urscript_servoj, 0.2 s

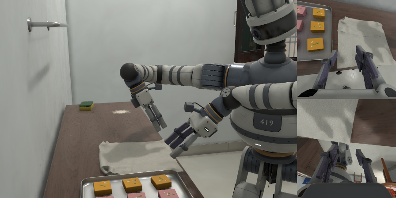R joints 121 107 84 120 -62 -107 63, 178 -380 873, -23 41 -88, -70 -70 -14, 52. L joints 113 2 81 106 -122 -47 -106, 358 -209 875, 31 -65 -70, -77 -61 22, 51. Torso joints 415. Camera 1150 228 1238, -81 -54 -23, -55 83 -1
servoj([2.1096, 1.8717, 1.4632, 2.0955, -1.0734, -1.8620, 1.0976]) # right
rq_move(144) # right
servoj([1.9674, 0.0414, 1.4075, 1.8417, -2.1295, -0.8151, -1.8560]) # left
rq_move(147) # left
set_torso([0.415])

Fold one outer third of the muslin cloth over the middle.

servoj([2.0847, 1.8645, 1.4062, 2.1505, -1.1032, -1.7640, 1.1258]) # right
rq_move(174) # right
servoj([1.9295, 0.0528, 1.3716, 1.8807, -2.2142, -0.8094, -1.8069]) # left
rq_move(175) # left
